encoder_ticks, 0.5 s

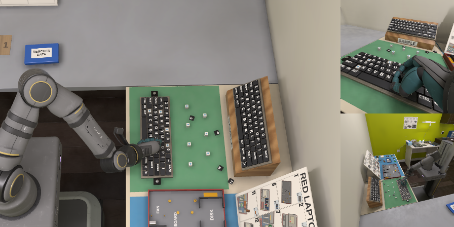R joints -67 56 -54 128 -36 -57 105, 463 195 17, 2 61 -79, 100 -4 0, 0, tips 15 33 91, 16 43 92, 5 36 62. Torso joints 530. Base. Camera 451 -389 1443, 5 43 -90, 100 -4 4
1283,2684,1439,3503,1641,1399,3248,0,15,33,91,16,43,92,5,36,62,530,0,0,2048

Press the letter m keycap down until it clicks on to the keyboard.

1289,2715,1450,3492,1663,1385,3247,0,16,42,85,18,34,86,5,36,59,530,0,0,2048
